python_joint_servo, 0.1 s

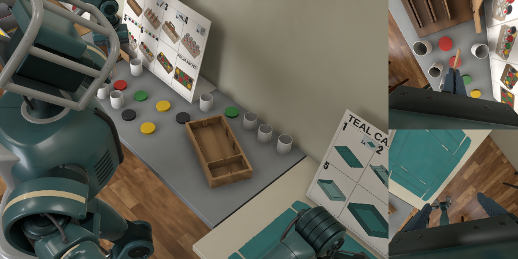R joints 95 54 -75 84 -89 109 -150, 500 -344 263, 0 0 -100, 0 -100 0, 110. L joints 54 138 -87 120 103 -59 75, 107 564 116, 0 1 -100, 99 11 0, 2. Torso joints 353. Base. Camera 269 -727 1124, 6 68 -73, 100 -8 1
right.servo_j([1.663, 0.947, -1.310, 1.463, -1.551, 1.910, -2.613])
right.gripper.move(0.110)
left.servo_j([0.943, 2.413, -1.519, 2.096, 1.805, -1.023, 1.314])
left.gripper.move(0.002)
torso.move(0.353)
base.move(0.000, 0.000, 0.000)

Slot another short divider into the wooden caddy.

left.servo_j([0.918, 2.360, -1.441, 2.191, 1.765, -1.033, 1.332])
left.gripper.move(0.000)
